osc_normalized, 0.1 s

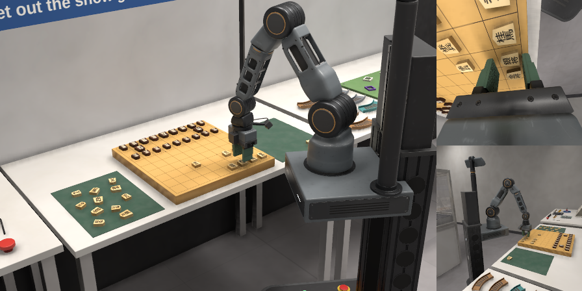R 303 -226 71, 0 -1 -100, -50 86 -1, 42. Base. Camera 518 1542 968, -7 -90 -44, -100 9 -3

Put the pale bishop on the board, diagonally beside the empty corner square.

[-0.110, -0.073, 0.023, 0.004, 0.001, -0.135, 0.00, 0.000, 0.000, 0.000]
